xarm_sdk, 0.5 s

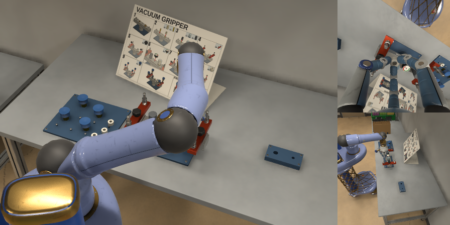R 274 -361 198, 1 0 -100, 53 85 0, 16, tips 0 -15 146, 15 9 146, -13 8 146. Base. Camera -682 -165 1145, 72 -10 -68, -13 -99 1
arm.set_servo_cartesian([273.7, -361.4, 197.5, 179.7, 0.2, 148.1])
arm.set_gripper_position(94)
arm.move_thumb(0.0, -14.7, 146.2)
arm.move_index(15.2, 8.7, 146.0)
arm.move_middle(-13.2, 7.6, 146.5)
base.move(0.0, 0.0, 0.0)

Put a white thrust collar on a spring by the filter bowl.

arm.set_servo_cartesian([247.4, -384.4, 181.0, 180.1, 0.1, 148.1])
arm.set_gripper_position(4)
arm.move_thumb(0.0, -6.5, 142.2)
arm.move_index(4.8, 3.0, 140.9)
arm.move_middle(-2.1, 2.3, 140.6)
